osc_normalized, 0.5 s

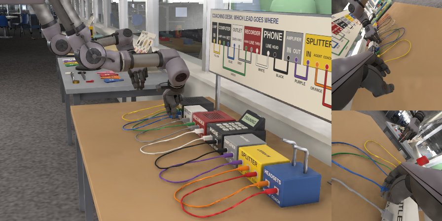R 525 -179 849, 18 -1 -98, 10 99 0, 10, tips 15 34 124, 22 60 125, 5 59 125, -12 43 55, -28 40 51. L 510 177 898, 15 1 -99, -8 100 0, 29, tips 15 -25 124, 22 -69 126, 5 -69 125, -11 -40 66, -27 -38 60. Base. Camera -172 -1613 1291, 41 88 -26, 91 -42 0

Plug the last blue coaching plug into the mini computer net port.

[0.096, -0.012, -0.014, 0.000, 0.000, 0.000, 1.00, -0.012, -0.056, 0.032, 0.000, 0.029, 0.014, 0.000, 0.028, 0.016, 0.000, 0.000, 0.000, 0.000, 0.000, 0.000, 0.000, 0.000, 0.000, 0.000, 0.000, 0.000, 0.40, 0.000, 0.000, 0.000, 0.000, 0.000, 0.000, 0.000, 0.000, 0.000, 0.000, 0.000, 0.000, 0.000, 0.000, 0.000, 0.000, 0.000, 0.000]
